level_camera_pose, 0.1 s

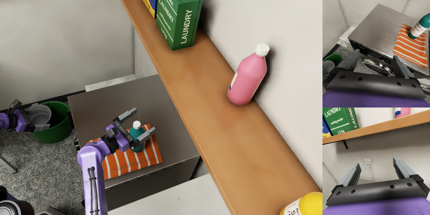R -12 790 495, 75 0 66, 66 0 -75, 94. L -480 1054 653, 61 62 50, 63 0 -78, 93. Camera 1235, 6 82 58, 100 -7 0
R497698374575500566566500425094 L380764413561562550563500422093

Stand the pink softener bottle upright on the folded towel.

R505680365582500558558500418094
